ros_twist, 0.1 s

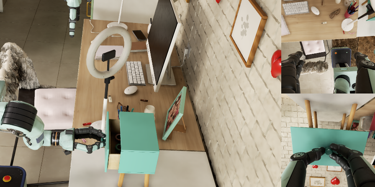R 682 -199 923, 100 0 0, 0 100 0, 11, tips 0 -19 176, 15 14 178, -15 14 178. L 523 301 1223, 0 0 -100, 0 -100 0, 152, tips 0 92 177, 15 -91 178, -15 -91 178. Camera 622 -1432 2082, 13 80 -58, 99 -7 13

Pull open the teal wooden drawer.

right_twist: {linear: {x: -0.056, y: 0.001, z: -0.004}, angular: {x: 0.00, y: 0.00, z: 0.00}}
right_gripper: {position: 0.000}
right_thumb: {thumb_x: 0.000, thumb_y: 0.000, thumb_z: 0.000}
right_index: {index_x: 0.000, index_y: 0.000, index_z: 0.000}
right_middle: {middle_x: 0.000, middle_y: 0.000, middle_z: 0.000}
left_twist: {linear: {x: 0.000, y: 0.000, z: 0.000}, angular: {x: 0.00, y: 0.00, z: 0.00}}
left_gripper: {position: 0.152}
left_thumb: {thumb_x: 0.000, thumb_y: 0.000, thumb_z: 0.000}
left_index: {index_x: 0.000, index_y: 0.000, index_z: 0.000}
left_middle: {middle_x: 0.000, middle_y: 0.000, middle_z: 0.000}
